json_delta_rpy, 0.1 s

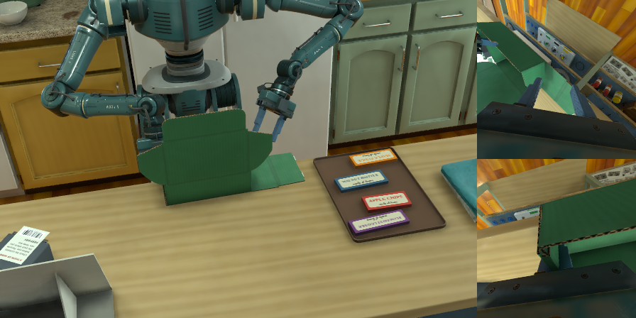R 471 -127 890, 44 1 -90, -2 100 0, 9. L 359 191 918, 52 -49 -70, -4 80 -60, 57. Base. Camera 1850 -115 1938, -80 12 -59, 18 98 -4

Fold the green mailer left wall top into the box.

{"right": {"position": {"x": 0.1, "y": 0.3, "z": -0.1}, "grip": 0.05}, "left": {"position": {"x": -1.8, "y": 5.8, "z": -13.8}, "rotation": {"roll": -4.0, "pitch": -1.5, "yaw": 0.7}}}
